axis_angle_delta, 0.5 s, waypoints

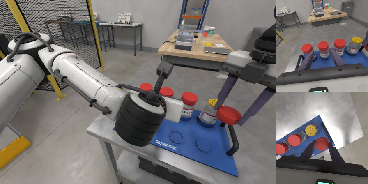R 462 -153 142, -1 0 -100, -65 -76 1, 57. L 483 53 131, 87 -4 -49, -5 -100 -1, 68. Base. Camera 152 29 390, 76 27 -60, 34 -94 0

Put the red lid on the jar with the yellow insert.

right position: 3.8 0.8 0.8; rotation: 0.00 0.01 1.00 38.8; gripper: 4.7
left position: -1.6 -11.0 -1.9; rotation: -0.63 0.67 0.38 0.5
base: 0.0 0.0 0.0
